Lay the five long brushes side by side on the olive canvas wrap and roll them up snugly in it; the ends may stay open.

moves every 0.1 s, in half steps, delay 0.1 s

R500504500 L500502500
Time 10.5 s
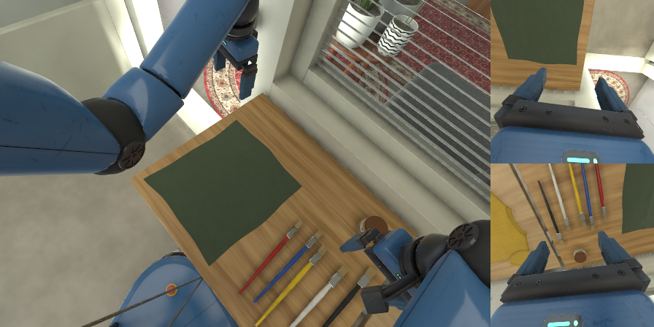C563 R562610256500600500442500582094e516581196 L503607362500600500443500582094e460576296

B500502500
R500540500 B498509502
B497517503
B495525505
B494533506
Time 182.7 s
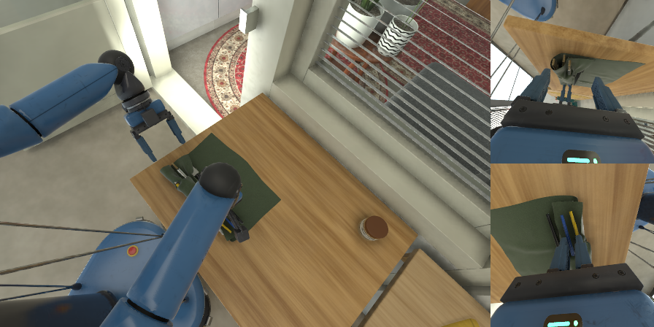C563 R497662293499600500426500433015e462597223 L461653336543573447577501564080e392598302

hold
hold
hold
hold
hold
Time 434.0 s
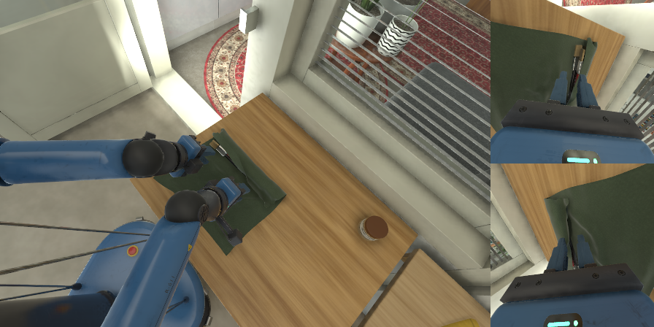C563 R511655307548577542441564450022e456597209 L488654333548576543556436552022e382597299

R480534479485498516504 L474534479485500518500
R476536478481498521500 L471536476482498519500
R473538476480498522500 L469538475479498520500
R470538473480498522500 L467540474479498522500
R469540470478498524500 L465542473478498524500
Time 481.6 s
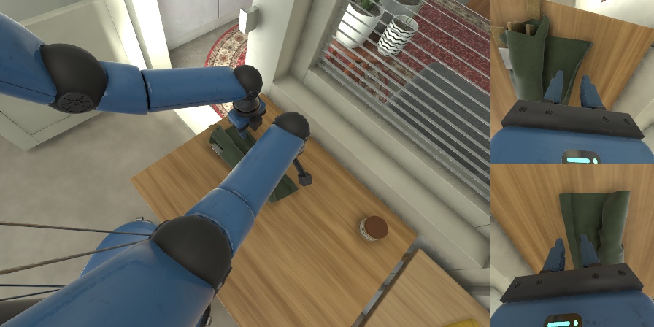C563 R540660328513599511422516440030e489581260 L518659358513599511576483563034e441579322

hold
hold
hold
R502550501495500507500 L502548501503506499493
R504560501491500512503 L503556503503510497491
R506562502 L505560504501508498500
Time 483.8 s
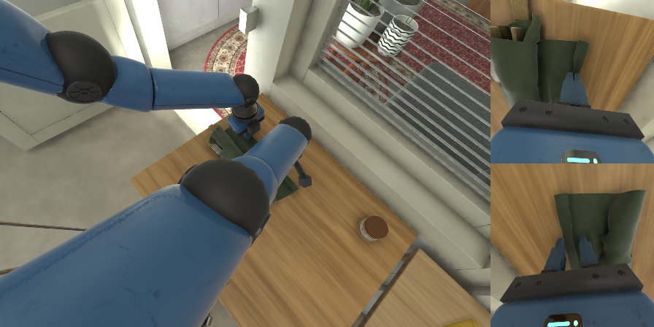C563 R540668328507600507421510439028e498567272 L518666359515598511579481558001e445575324

hold
R503532503501500498472 L498536499
R503524503501500496500 L498530499
R498516499501500496500 L496520499
R493510495503500497500 L493510495
R490506492503500497500 L490506492
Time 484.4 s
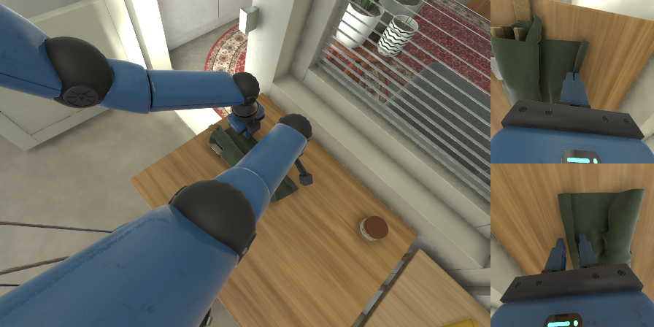C563 R541664329509599507422512439021e494574267 L518664359515598511579481558001e442578323

R488506491503500497500 L489508489
R494518493501500496500 L492520493
R497534497
hold
hold
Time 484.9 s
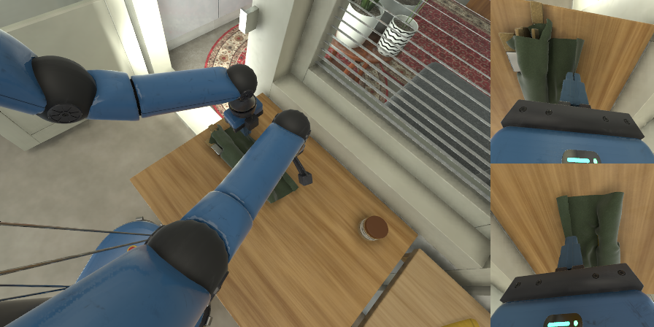C563 R539658327512599510422516439000e488582259 L516657357515598511579481558001e437583320

hold
hold
R504546501504500495530
R508556501507500492532
R509564504
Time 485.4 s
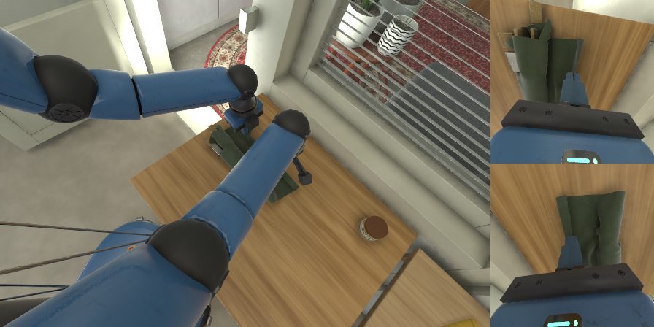C563 R540658327514599511422517440000e488582259 L516658357515598511579481558001e437582320

R512564509503502499500
R510562508
R503562503
R500558500
R500550500
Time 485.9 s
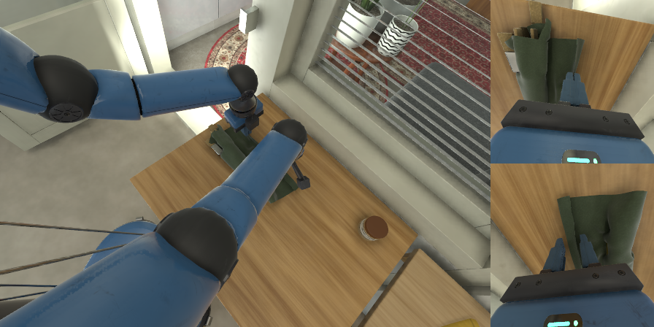C563 R542665329515598513422520441032e491579262 L516658357515598511579481558001e437582320

R500544500
hold
hold
hold
R498540499500500500496
R500542500
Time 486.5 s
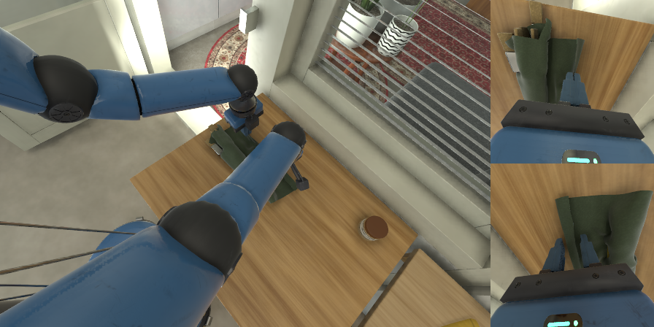C563 R542667329516598513422520441032e491578263 L516658357515598511579481558001e437582320

R500542500500500500490
R502542501
R503540503500500500490
R503540503500500500490
R503540503500500500504
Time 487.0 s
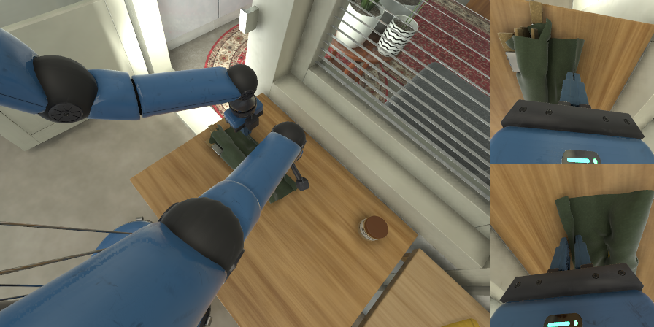C563 R542667329515598513422520441012e492577264 L516658357515598511579481558001e437582320

hold
R500540500
R500540500501500498492
R500540500500500500492
R500540500500500500492
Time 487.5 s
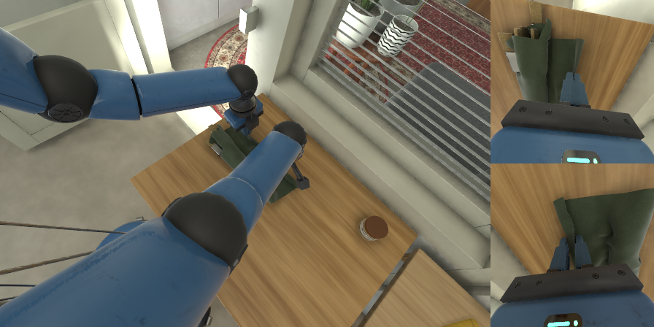C563 R542667329516598513422520441016e493576265 L516658357515598511579481558001e437582320

hold
hold
R500540500500498500503
R501540498500500500497
R499540497500500500497
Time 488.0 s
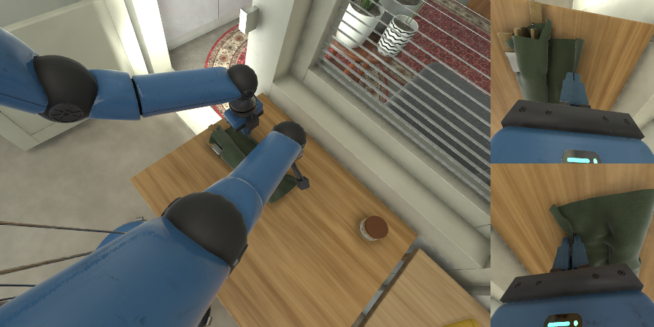C563 R543667329516598513422520440009e493576265 L516658357515598511579481558001e437582320

hold
hold
R500540500500500500505
hold
R500540500500500500497
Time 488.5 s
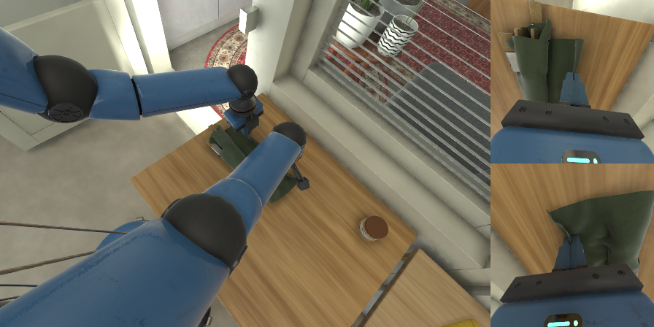C563 R542668329516598513422520440005e493576265 L516658357515598511579481558001e437582320

hold
hold
R500540500500500500508
hold
hold
R500538500500500500495
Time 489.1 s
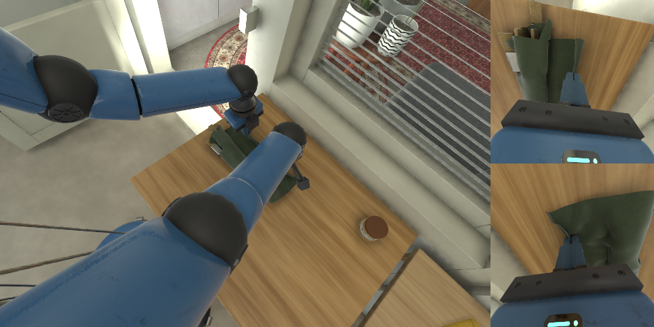C563 R543668329516598513422520440003e493576265 L516658357515598511579481558001e437582320

R500540500
hold
hold
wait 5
R498534499
R497524497
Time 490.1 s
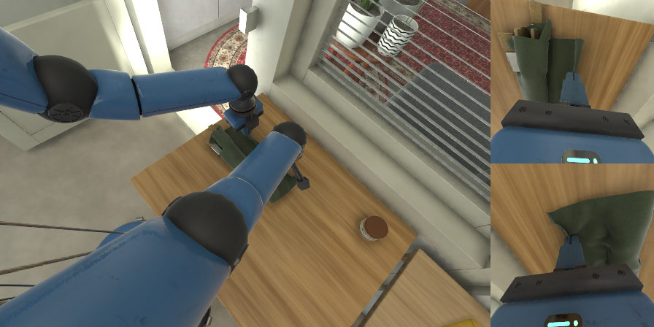C563 R543668329516598513422520440002e493575266 L516658357515598511579481558001e437582320

R493514495
R492508493
R489506489
R485506488
R490518492
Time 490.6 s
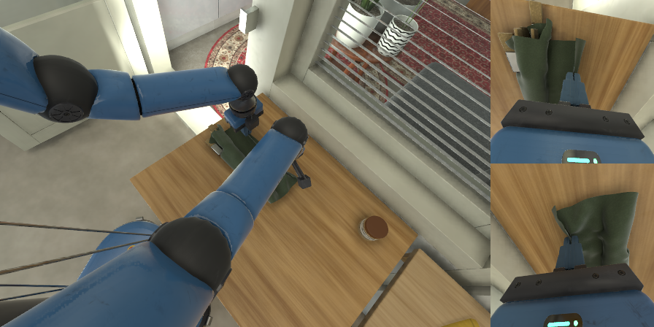C563 R541661328516598513422520440002e488582259 L516658357515598511579481558001e437582320

hold
hold
hold
hold
hold
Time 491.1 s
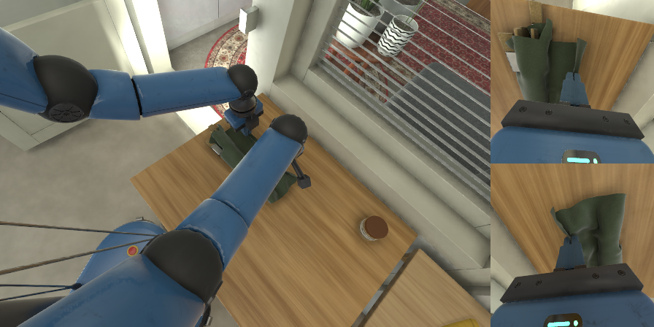C563 R540658327516598513422520440002e486584256 L516658357515598511579481558001e437582320

R495522496499500504500 L495522496499498502500
R491506494495500507500 L492506493499496504500
R490500492493500506500 L491500490496498505500
R490500492493500506500 L489500489495500507500
R487500489494500509500 L487498490495500507500
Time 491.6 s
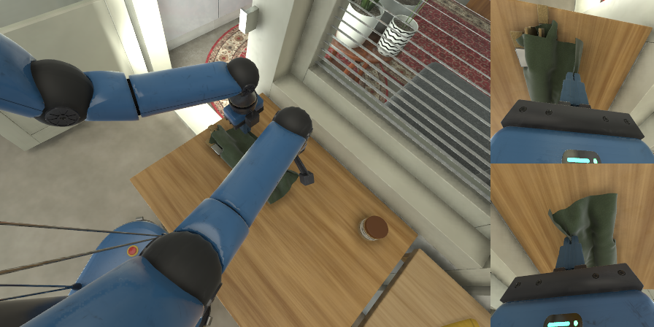C563 R538652326512599510422516440002e486584256 L514652356513599510578484560001e435584319

R485500488494500509500 L485500488494500509500
R482502485494500509500 L482502486493500508500
R481506484493500508500 L478502485493500508500
R479510481493500506500 L477506482494500509500
R477510482495500507500 L478510480494500509500
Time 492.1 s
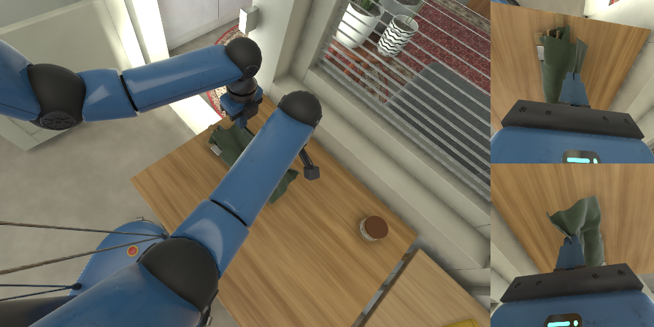C563 R534642322505600505421507439002e485585254 L510641353506600504579492561001e433585318

R473514481494500509500 L473514476494500509500
R474518479493500508500 L471516476495500507500
R475520477496500505500 L470522478496500505500
R476524480 L473526481
R485532488 L484532487
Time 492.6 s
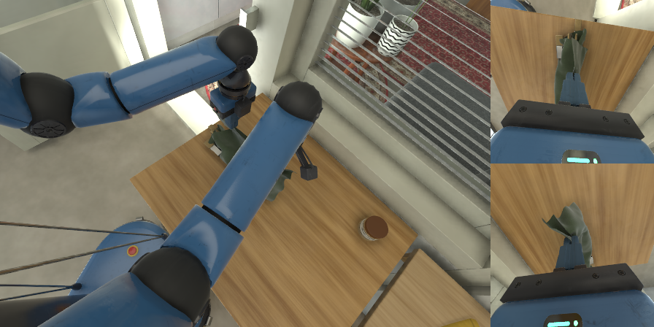C563 R527635317500600501421500439002e482588251 L503634347500600500580500561001e429588316

R495536496
hold
hold
hold
L498540499
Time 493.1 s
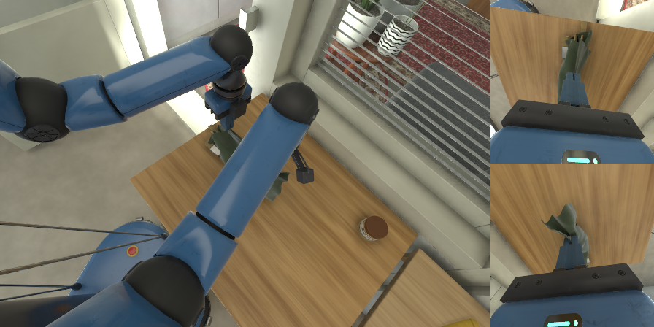C563 R525634315499600500421500439002e481589249 L501633345500600500580500561001e427589315

hold
hold
hold
hold
R497538497 L497538497500498500500
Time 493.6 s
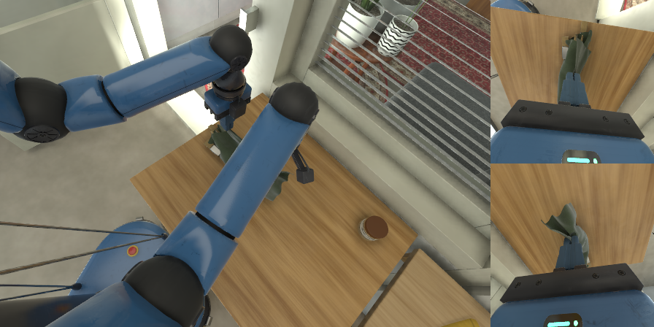C563 R525634315499600500421500439002e481589249 L501633345500600500580500561001e427589315

R482530485500496500500 L481528484500496500500
R464522471500494500500 L463518468500494500500
R453522460500494500500 L454520458500494500500
R448528458 L451528455
R450542459 L450542457
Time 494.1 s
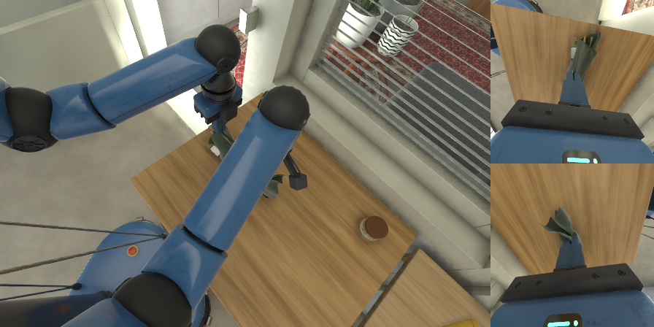C563 R519631310500600501423500437002e476592243 L494630339500600500577500564001e420592311

R453556462 L451556459
R454566463 L454568463
R456572463 L456572465
R458576464 L457576466
R459578467 L460580469
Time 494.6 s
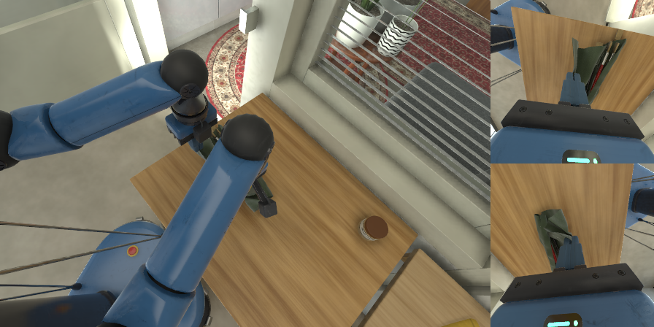C563 R506636299500600501423500436002e467596231 L481634328500600500577500564001e406596305

R465582469 L463584473
R472586474 L467586474
R476588480 L472588478
R479586483 L476586484
R484582487 L482582486
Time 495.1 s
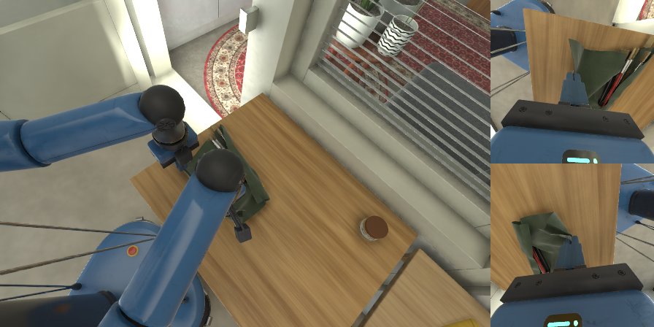C563 R497648291499600500423500436002e461597220 L471647321500600500577500564001e394598301

R487576489 L485576488
R494560493 L492560493
L496546499
R500540500
hold
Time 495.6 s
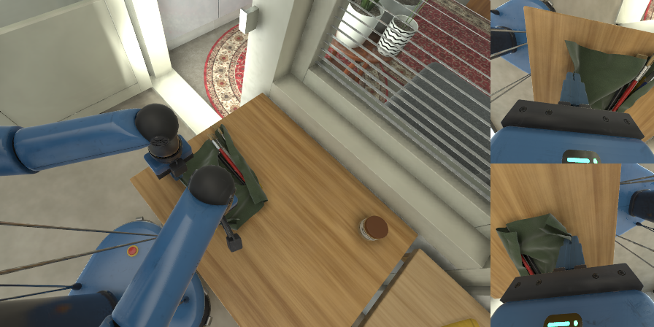C563 R494655289499600501423500436002e459598217 L468654319500600500577500564001e390598300

hold
hold
hold
R495556496 L497556497
R491572494 L497574492
R490578494 L497578492
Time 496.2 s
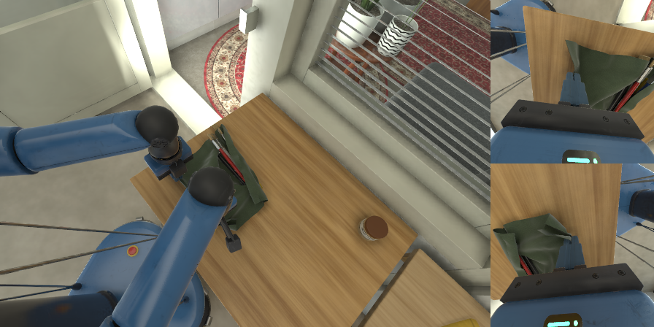C563 R494658288499600500423500436002e459598217 L468657318500600500577500564001e390598300

R493576497 L498574495
R495572496 L499572497
R497566497500500500518 L498568499500500500519
R498556499 L498556499
R499544502500500500520 L498544499500500500520
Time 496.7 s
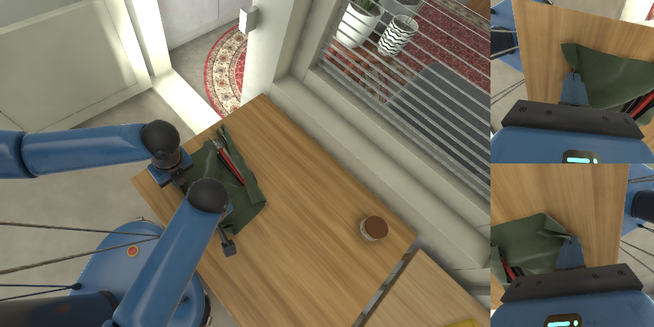C563 R492667287499600500423500436004e459598217 L467666317500600500577500564001e391598300

R500538500 L498538499
R500534500 L498534499
hold
hold
hold
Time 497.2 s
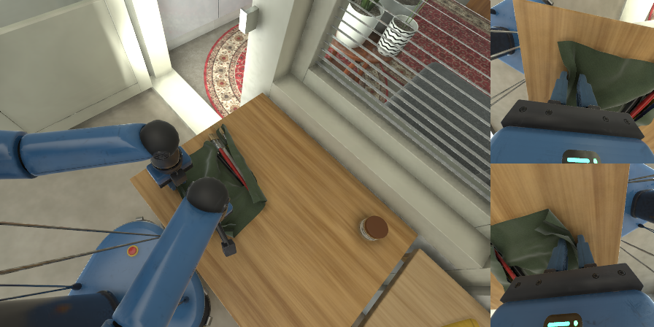C563 R492666288499600500423500436022e459598217 L467665317500600500577500564021e390598300

hold
R500528500 L501530503
R499518502 L503518503500500500504
R502512507500502500500 L502512505
R502508512 L503508510498500499500
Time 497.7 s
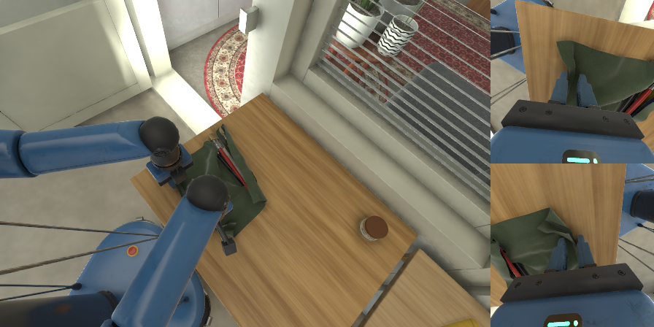C563 R492663288499600500423500436022e459598217 L467662318500600500577500564021e390598300

R505504519 L507506516
R509506527 L511506521497500497500
R514510536500502500500 L514508529497500497500
R517514543500504500500 L518510537497500497500
R519520550 L522514543495500496500
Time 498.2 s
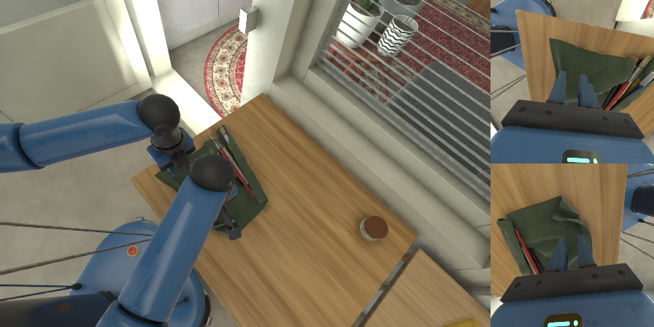C563 R495654295499600500422500438022e461597222 L470653324502600498577500564025e392598300

R521524556500504500500 L524518548495500496503
R524528559 L526524553495500496500
R526532560500504500500 L528526554495500496504
R525538557 L529530552495500496500
R523542556500502500500 L528536548495500496500
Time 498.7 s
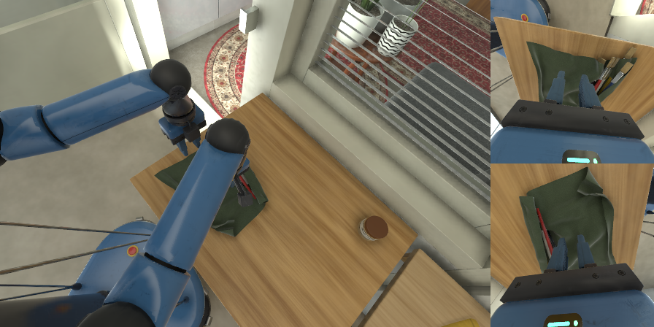C563 R501651311499600500420500440022e468595237 L477648338506600492577500564029e401597305

R523542552500502500500 L528538543
R521544545 L526538538499500497500
R517546534502502501500 L521538530499500497500
R510546523 L515540523498500499500
R506542511 L510540513
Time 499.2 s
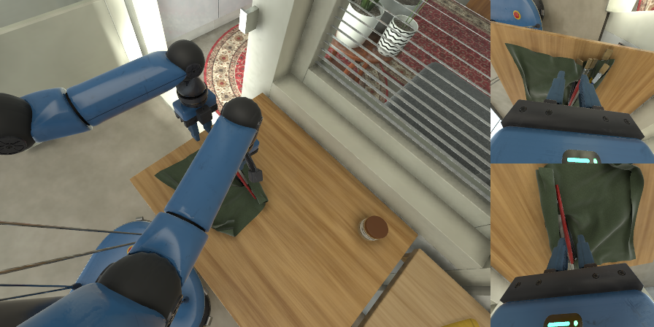C563 R506652323499600500419499442022e474590250 L484648348508599489577500563029e410595312

L503538503
R500538500
hold
hold
hold
R495542507500502500500 L502542512
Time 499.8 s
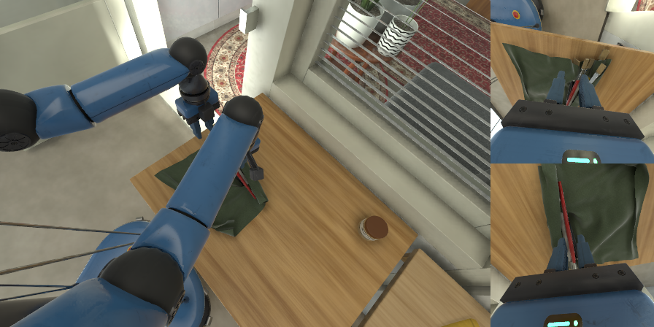C563 R507653324499600501419499442022e475589252 L485648349508599489577501564029e412594313

R493542512 L504542523
R491544518500502500500 L505544532
R489546522500504500500 L507548537
R489548523 L512548541
R489550523500502500503 L514550540
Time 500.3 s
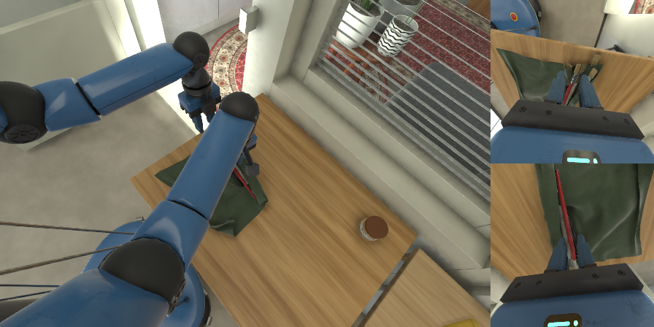C563 R505654328499600501417499444022e475588255 L486649356508599489577501564029e415593317

R489552523 L517550539
R490552520 L517548533
R492552516500502500495 L516546526
R492548514 L512546518
L505544509
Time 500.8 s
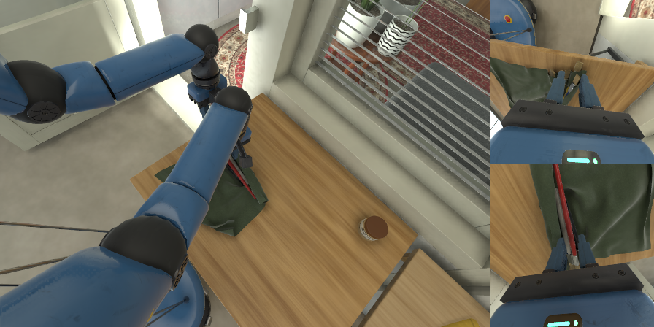C563 R502657333499600500417499445025e475584261 L491652365508599489577501564029e422588324

R499540502501500498505 L501540503
hold
hold
hold
hold
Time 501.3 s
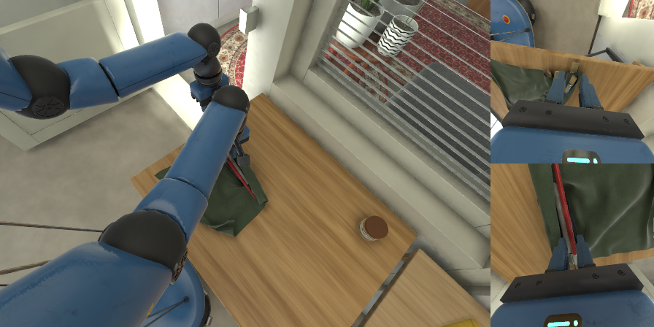C563 R502658334500600500416500445020e475584262 L491652366508599489577501564029e423588325

R502548501
R503556503500502500503
R501558503
R500556500
R500552500500500500495
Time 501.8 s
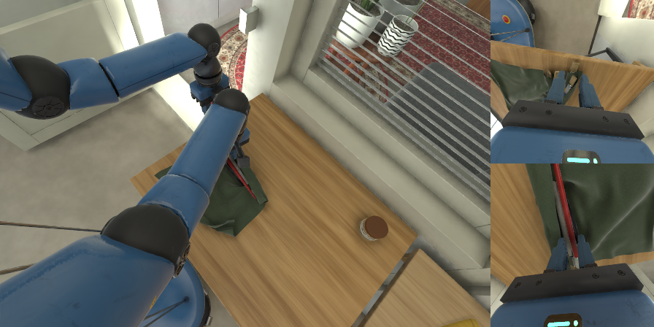C563 R502661335500600500416500446023e476583264 L491652366508599489577501564029e423588325

R500548500
hold
hold
hold
hold
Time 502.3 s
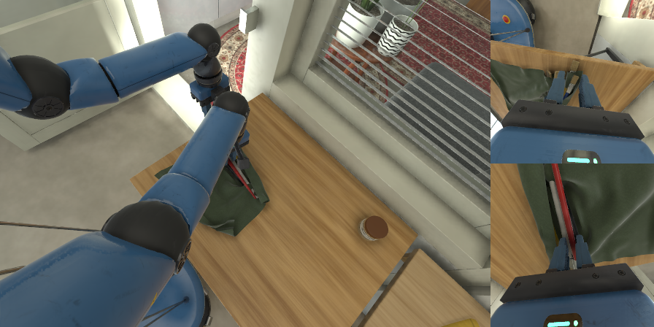C563 R502663335500600500416500446018e476582265 L491652366508599489577501564029e423588325

R500542500
R500544500
R500544500
R501546498
hold
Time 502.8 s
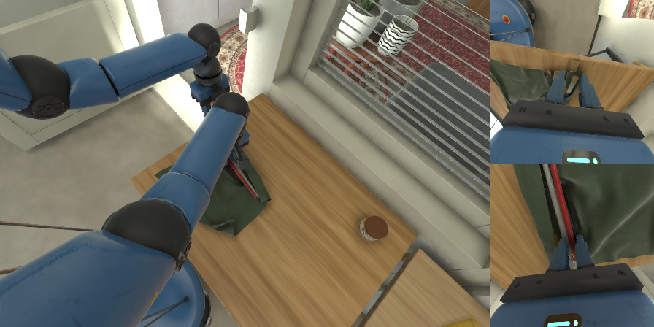C563 R502664335500600500416500446018e476582265 L491652366508599489577501564029e423588325

hold
hold
R498540499500500500491
R498540499500500500491
R500540500500500500491
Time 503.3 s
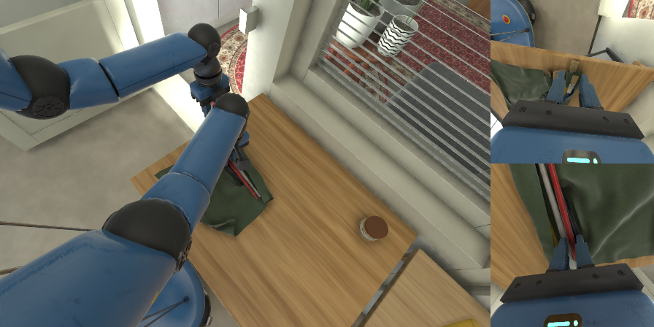C563 R502664335500600500416500446018e477582265 L491652366508599489577501564029e423588325

R500540500
R500540500500500500492
R500540500500500500492
R500540500500500500492
hold
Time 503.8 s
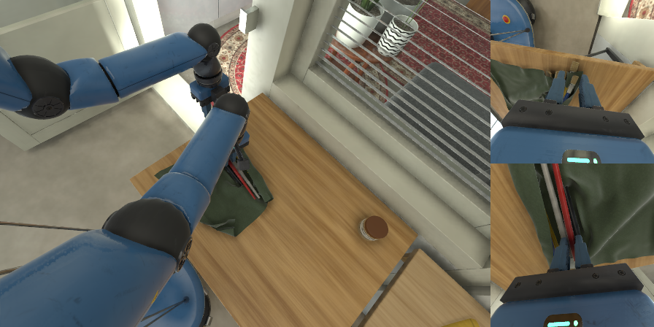C563 R502664335500600500416500446015e477582265 L491652366508599489577501564029e423588325

hold
hold
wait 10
R498536499
R498532499
R500530500
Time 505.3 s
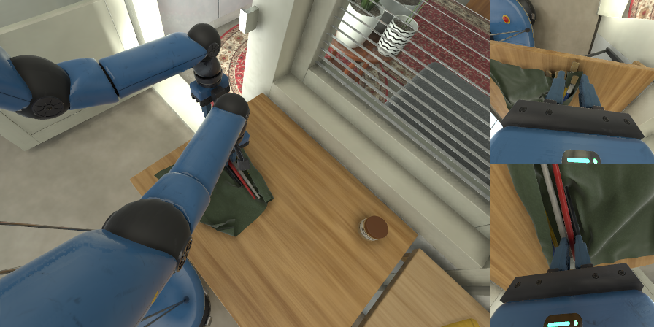C563 R502664335499600500416500446015e476582265 L491652366508599489577501564029e423588325

R500530500
R500532500
hold
hold
hold
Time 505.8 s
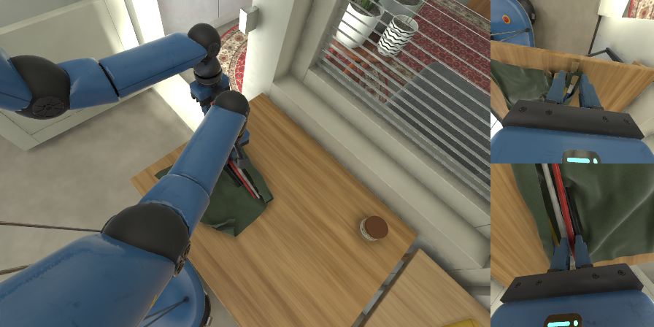C563 R502662335500600500416500446015e476582264 L491652366508599489577501564029e423588325

hold
hold
hold
hold
hold
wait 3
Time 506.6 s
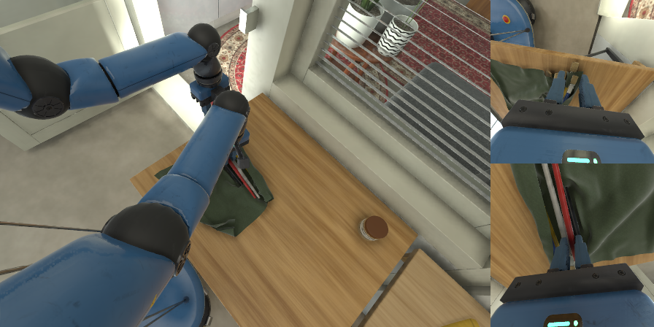C563 R502662335500600500416500446015e476582264 L491652366508599489577501564029e423588325

hold
hold
hold
hold
hold
hold
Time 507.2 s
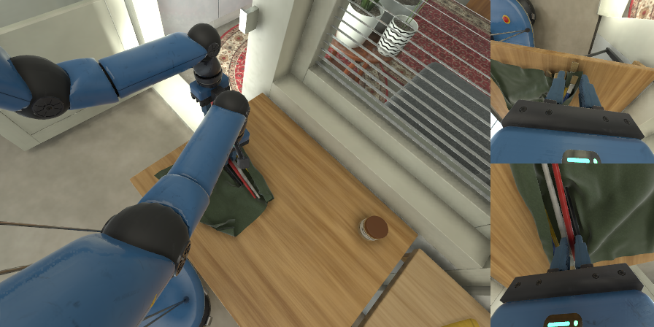C563 R502662335500600500416500446015e476582264 L491652366508599489577501564029e423588325

R501534498
R501528496
R505524493
R509522488500498500500
R515522482
